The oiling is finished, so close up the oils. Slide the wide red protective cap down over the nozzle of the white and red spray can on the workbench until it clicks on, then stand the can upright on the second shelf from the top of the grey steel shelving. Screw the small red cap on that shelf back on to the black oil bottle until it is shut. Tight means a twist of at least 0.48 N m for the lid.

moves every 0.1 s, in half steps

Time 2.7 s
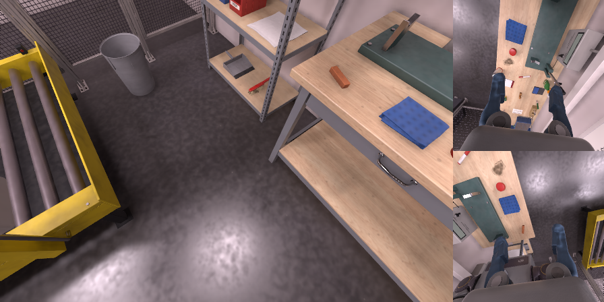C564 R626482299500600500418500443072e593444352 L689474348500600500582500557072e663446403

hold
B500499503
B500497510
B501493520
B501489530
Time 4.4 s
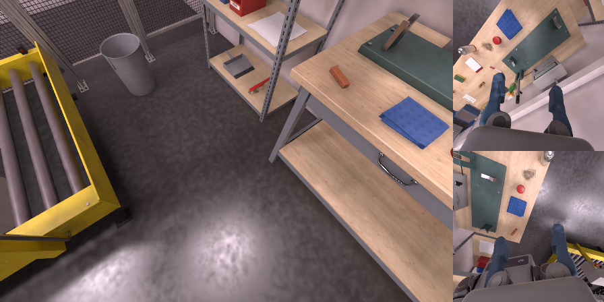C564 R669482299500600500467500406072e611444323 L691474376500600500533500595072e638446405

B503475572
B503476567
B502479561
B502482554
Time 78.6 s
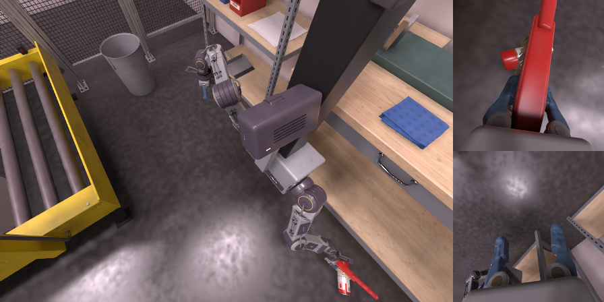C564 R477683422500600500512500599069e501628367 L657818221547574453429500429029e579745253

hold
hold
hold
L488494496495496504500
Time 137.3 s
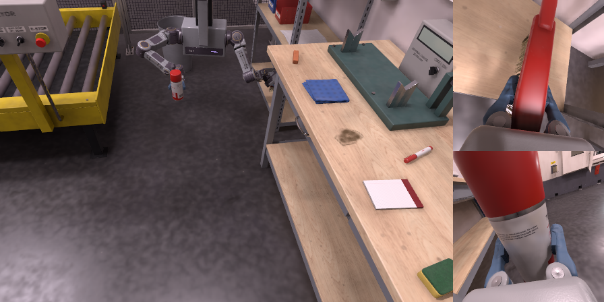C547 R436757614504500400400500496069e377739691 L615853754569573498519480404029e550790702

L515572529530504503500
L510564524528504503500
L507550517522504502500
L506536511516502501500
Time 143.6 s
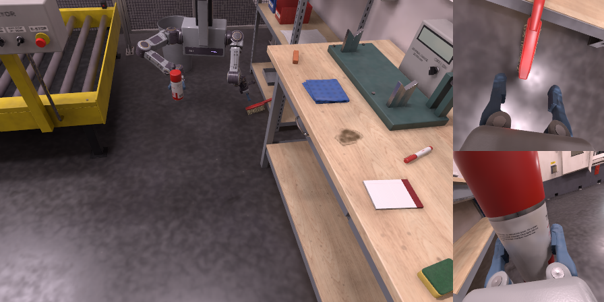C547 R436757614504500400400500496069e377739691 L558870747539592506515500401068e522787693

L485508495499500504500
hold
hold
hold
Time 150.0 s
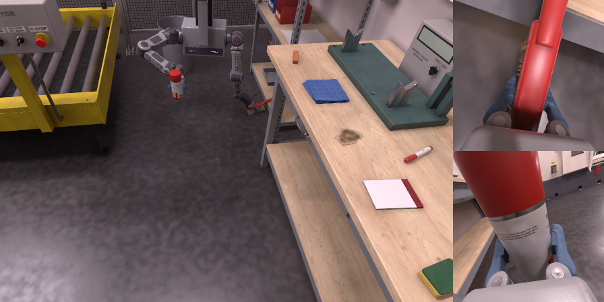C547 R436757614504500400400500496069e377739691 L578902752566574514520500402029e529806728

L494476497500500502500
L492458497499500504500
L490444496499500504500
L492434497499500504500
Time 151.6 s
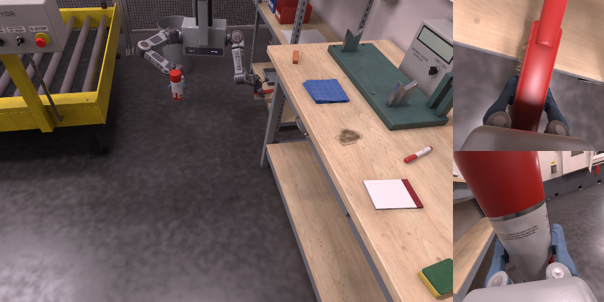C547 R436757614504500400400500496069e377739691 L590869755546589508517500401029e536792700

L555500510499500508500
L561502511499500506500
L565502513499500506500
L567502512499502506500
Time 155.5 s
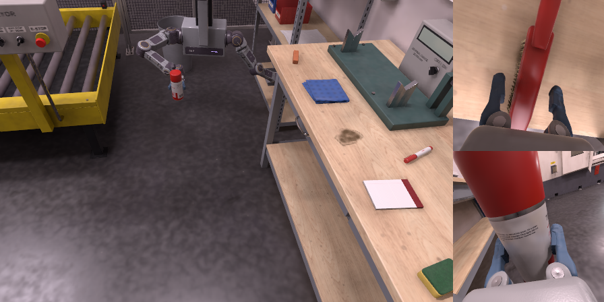C547 R436757614504500400400500496069e377739691 L630876762535594505516500401072e565794733

L479444494
L483446495
L485450495
L489460496
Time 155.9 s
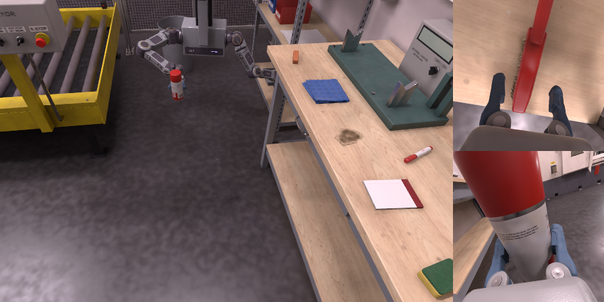C547 R436757614504500400400500496069e377739691 L627867761535594505516500401072e560795724

L490472496500500500500
L494484499
hold
hold
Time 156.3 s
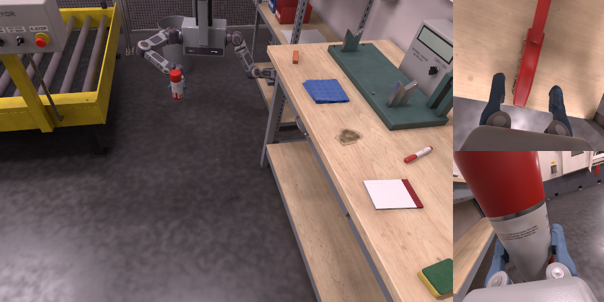C547 R436757614504500400400500496069e377739691 L626864761535593505516500401072e559796722

hold
L486496498
L468490496500500498500
L443486490
L425484487501500496500e444508450
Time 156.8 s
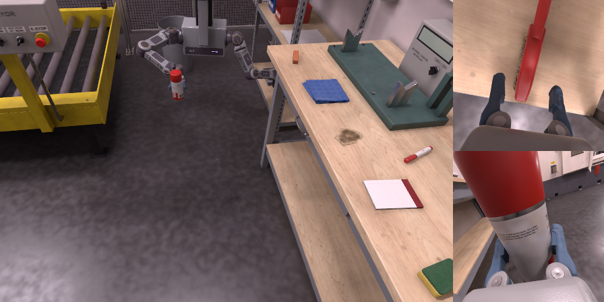C547 R436757614504500400400500496069e377739691 L622862761536593506516500401072e555797719

L414488483
L410490482501500496500
L411494484
L411496486501500496500
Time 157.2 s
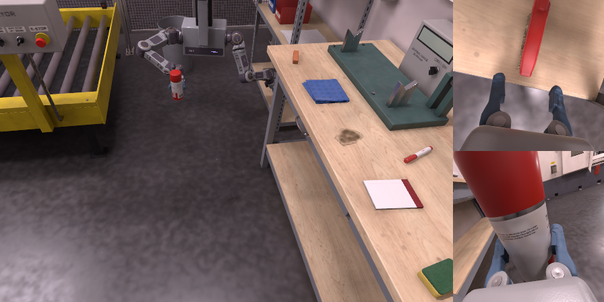C547 R436757614504500400400500496069e377739691 L607860758538592506516500401072e544797709

L411498486
L409500484501500496500
L410502482
L410504480
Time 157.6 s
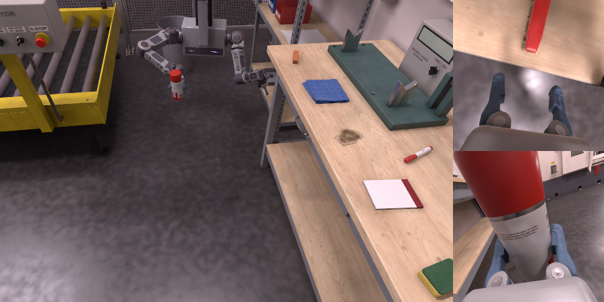C547 R436757614504500400400500496069e377739691 L593860755540591506516499401072e536793700

L410508480
L412512482502500502500
L412520482499500504500
L414526483
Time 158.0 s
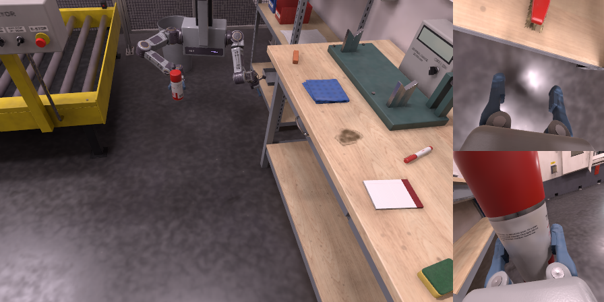C547 R436757614504500400400500496069e377739691 L578862752539592506516500401072e533787693

L416530481499500504500
L418532480e497490491
L422534480
L430532480500500502500
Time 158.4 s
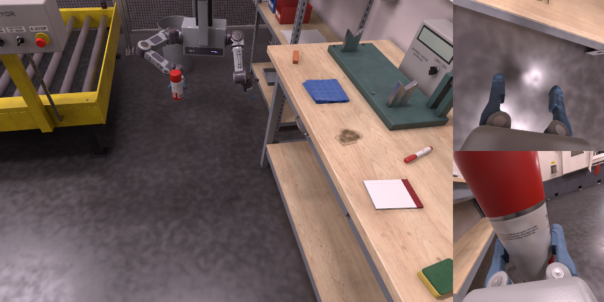C547 R436757614504500400400500496069e377739691 L564867749538592506516500401072e532785691

L444526484
L457520488
L475512494
hold
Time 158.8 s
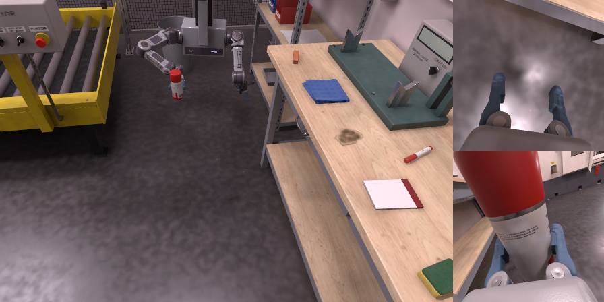C547 R436757614504500400400500496069e377739691 L556871747537593506516500401072e530786692

hold
hold
hold
R500496500 L500498500
R500490500e500492500 L500492500e504492501
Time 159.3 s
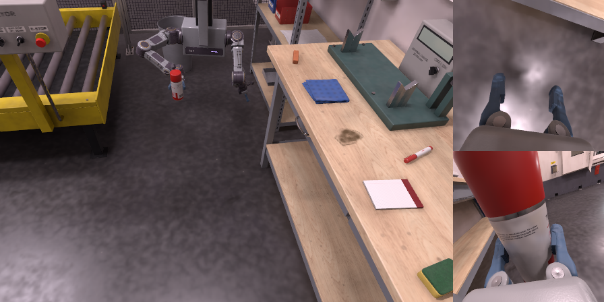C547 R436757614504500400400500496069e377739691 L556871747537593506516500401072e530786692

R500480500e500484500 L500482500e504482501
R500472498e500474500 L500474498e504474501
R500466498e500464500 L500466498e502466500
R498458498e500456500 L498458498e500458500
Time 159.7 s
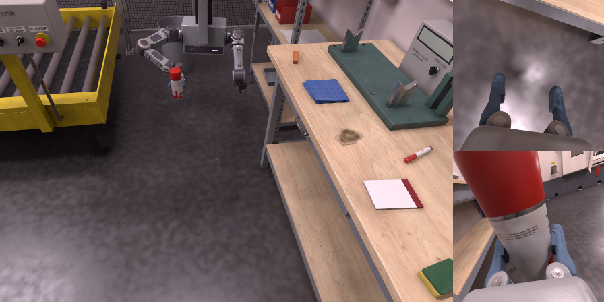C547 R436753614504500400400500496069e377736691 L556867747537593506516500401072e530782692

R498450500e500450500 L498450498e500450500
R500442500e498446502 L498444500e500446500
R500434500e495446503 L500436500e500442498
R500432500e495444503 L500436500e501442496
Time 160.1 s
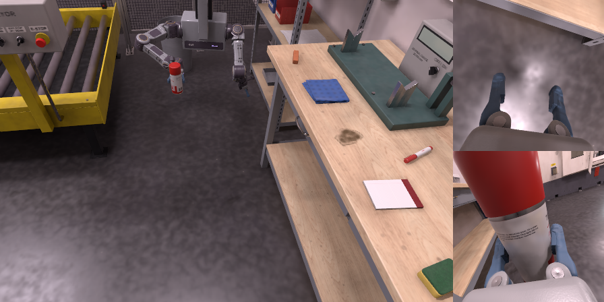C547 R436744614504500400400500496069e377727691 L556858747537593506516500401072e530773691

R500438498e498446502 L500440498e500444498
R500444498e500446500 L500446500e500448500
R500448498e500448500 L500448500e500448500
R500448500e500448500 L500448500e500448500
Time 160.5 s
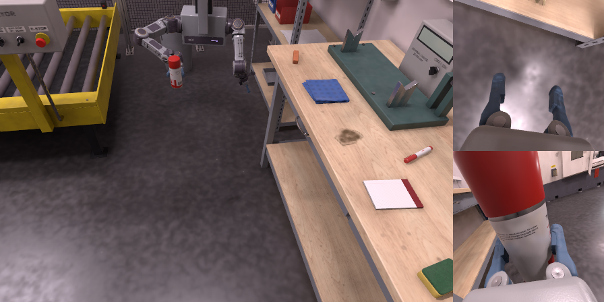C547 R436734613504500400400500496069e376718691 L556848747537593506516500401072e530764691

R500448500e500448500 L500450500e500448502
R500446500e500446500 L500448498e500448502
R500444500e500446500 L500446500e500446500
R500446500e500446500 L500446500e500446500
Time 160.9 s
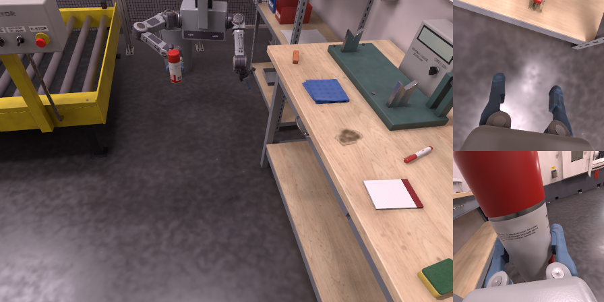C547 R436726614504500400400500496069e376709691 L556839747537593506516500401072e530755691

R500444500e500446500 L500444500e500446500
R500446500e500446500 L500446498e500446500
R500446498e500446500 L500448498e500446500
R500448498e500446500 L500450498e500448502
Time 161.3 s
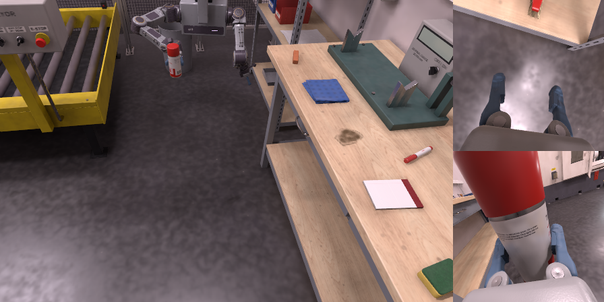C547 R436717614504500400400500496069e376700691 L556830747537593506516500401072e530746691

R500448498e500448500 L500450500e500448502
R500444500e500446500 L500444500e500446500
R500444500e500446502 L498444500e500446500
R498444500e498446502 L498446500e500446500
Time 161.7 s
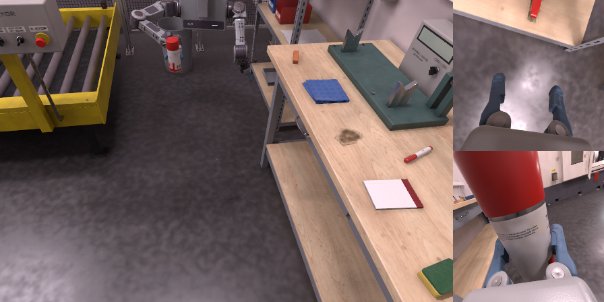C547 R436708614504500400400500496069e376691691 L556821747537593506516500401072e530737691

R498446500e500446500 L500448500e500448502
R500444500e500446500 L500446500e500446500
R500444500e500446500 L500446500e500446500
R500446500e500446500 L500446498e500446500
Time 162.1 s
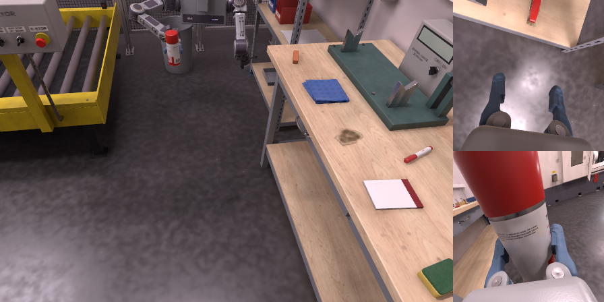C547 R436699614504500400400500496069e376682691 L556812747537593506516500401072e530728691

R500444500e500446500 L500446498e500446500
R500446500e500446500 L500448498e500446500
R500444500e500446500 L500446500e500446500
R500444498e500446500 L500446500e500446500
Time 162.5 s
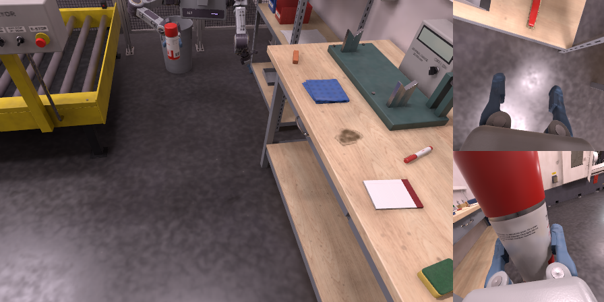C547 R436690614504500400400500496069e376674691 L556803747537593506516500401072e530719691

R500444498e500446500 L500444500e500446500
R500444498e500446500 L500446500e500446500
R500446500e500446500 L500446498e500446500
R500448500e500446500 L500448500e500448502
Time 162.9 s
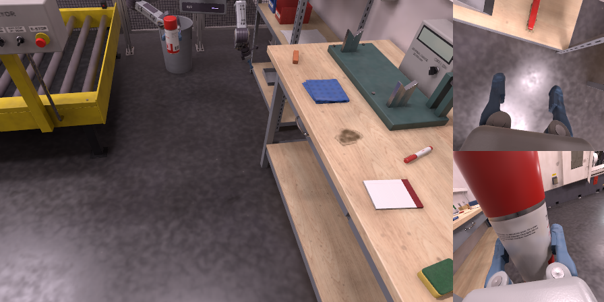C547 R436681613504500400400500496069e376665691 L556794747537593506516500401072e530710691

R500446500e500446500 L500448500e500448500
R500446500e500446500 L498448500e500448500
R500446500e500448500 L498448498e500448500
R500448500e500448500 L500448498e500448500
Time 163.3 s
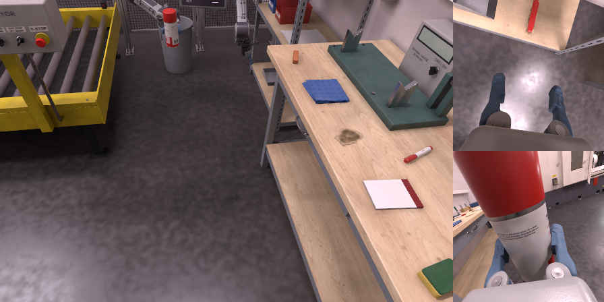C547 R436672614504500400400500496069e376656691 L556785747537593506516500401072e530702691

R500450500e500448500 L500450500e500450502
R500448500e500448500 L500450500e500450502
R500450500e500448500 L500452500e500450502
R498454498e502448498 L500456500e499450504
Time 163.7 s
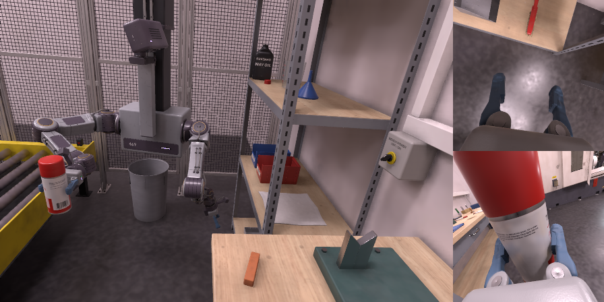C523 R377617431495500400400500505069e325600513 L508730553538593503507500400072e478646500

R498462498e504452496 L500462498e500456504
R500470500e504462496 L500470500e500466504
R500478500 L500480498
L500488500
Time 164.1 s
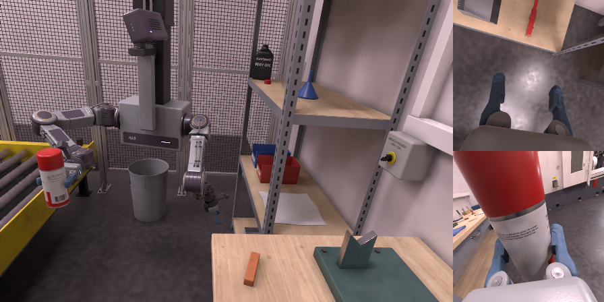C523 R377611431495500400400500505069e325593513 L508725553538593503507500400072e478640500

hold
hold
hold
hold
R500494500e502492498 L500496498e500494502
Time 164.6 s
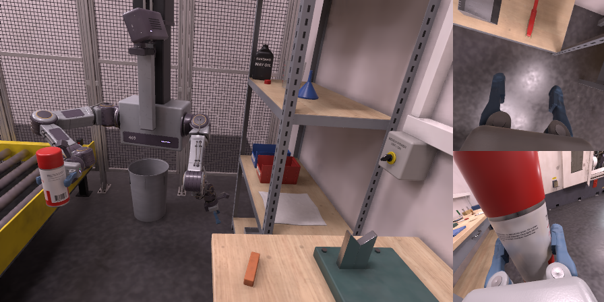C523 R377611431495500400400500505069e325593513 L508724553538593503507500400072e478640500

R500488500 L500490498
R500480500e502478498 L500482500e500480502
R500472500e500470500 L500472500e500472502
R500462500e502460498 L500462500e500462502
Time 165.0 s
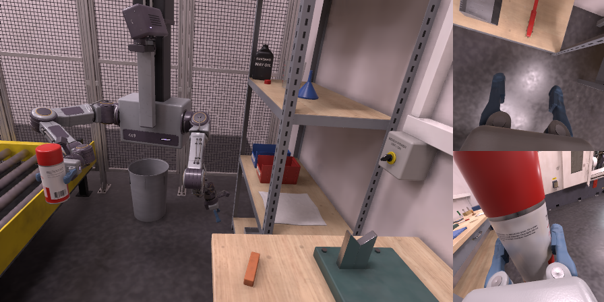C523 R377607431495500400400500505069e325590513 L508721553538593503507500400072e478637500

R500454500e500454500 L498454498e500454500
R500444500e498450502 L498444498e500448498
R500434500e496446504 L500436500e500444496
R500436498e496446504 L500438500e500444496
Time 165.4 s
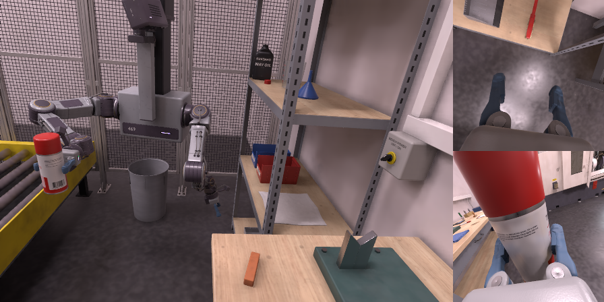C523 R377598431495500400400500505069e325582513 L508711553538593503507500400072e478629500

R500440498e498448502 L500442500e502446498
R500446500e500448500 L500448500e502448500
R500446500e500448500 L500448500e500448502
R500446500e500446500 L500448500e500448502
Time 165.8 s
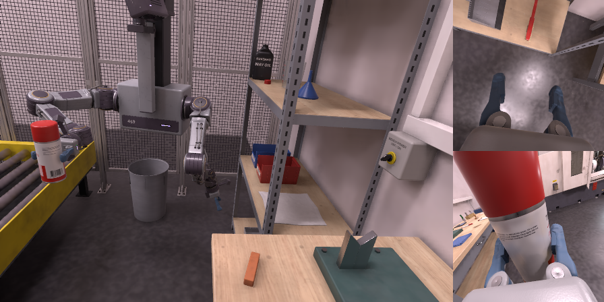C523 R377589431495500400400500505069e325574513 L508702553538593503507500400072e478620500

R500444500e500446500 L500446500e500446500
R500442500e500446500 L500444498e500446500
R500444500e500446500 L500446498e500446500
R500448498e500446500 L500448500e500448500
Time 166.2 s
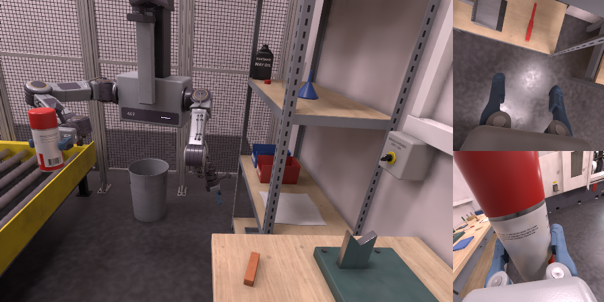C523 R377580431495500400400500505069e325565513 L508693553538593503507500400072e478610500

R500450498e500448500 L500450500e500450502
R500450500e500448500 L500450500e500450502
R500446500e498448502 L500446500e500448500
R500448500e500448500 L500450500e500448500
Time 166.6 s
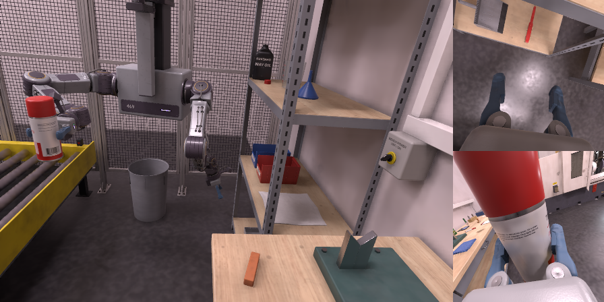C523 R377571431495500400400500505069e325556513 L508685553538593503507500400072e478602500

R500444500e500448500 L498446500e500448500
R500446500e500448500 L500448498e500448500
R500446500e500448500 L500448500e500448500
R498448500e500448500 L500450498e500448500
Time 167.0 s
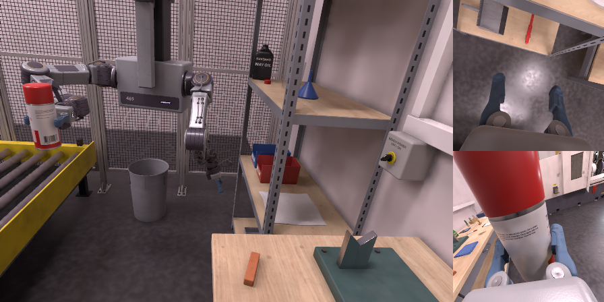C523 R377562431495500400400500505069e325547513 L508676553538593503507500400072e478593500

R498446500e500448500 L500446500e500448500
R500448500e500448500 L500446500e500448500
R500448498e500448500 L500448500e500448500
R500448498e500448500 L500450498e500448500
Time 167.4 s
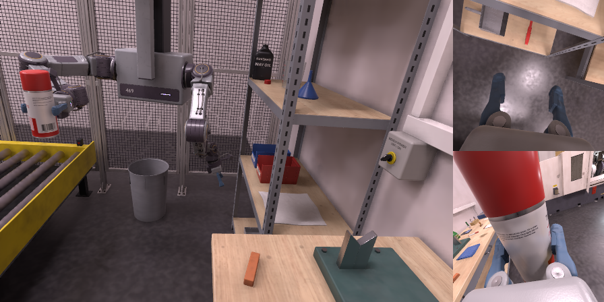C523 R377554431495500400400500505069e325539513 L508667553538593503507500400072e478585500

R500446500e500448500 L500448500e500448500
R500446500e500448500 L498448500e500448500
R500446500e500448500 L500448500e500448500
R500448500e500448500 L500450500e500448502
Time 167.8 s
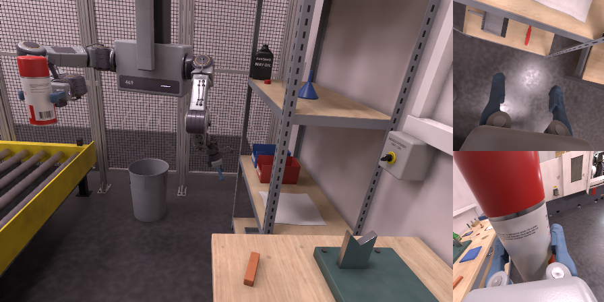C523 R377545431495500400400500505069e325530513 L508659553538593503507500400072e478576500

R500446500e500446500 L500446498e500446500
R500446500e500446500 L500446500e500446500
R500444500e500444500 L500446500e500446500
R500446500e500446500 L500448500e500448502
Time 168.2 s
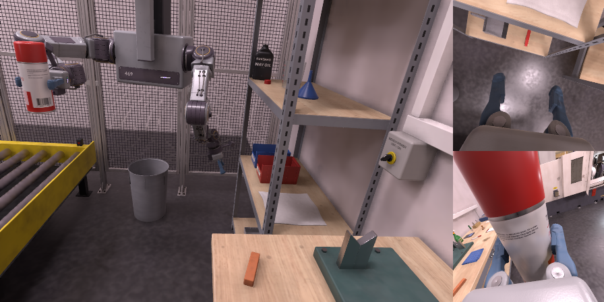C523 R377536431495500400400500505069e325521513 L508650553538593503507500400072e478567500

R500448500e500446500 L500450500e500448502
R500452498e502446498 L498454498e500450502
R500460498e504450496 L500460498e500454504
R500468500e504462496 L500470500e500464504
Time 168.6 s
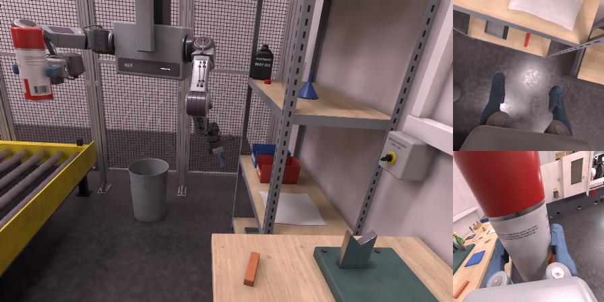C523 R377529431495500400400500505069e325512513 L508642553538593503507500400072e478558500

R500480500 L500480500
hold
hold
hold
hold
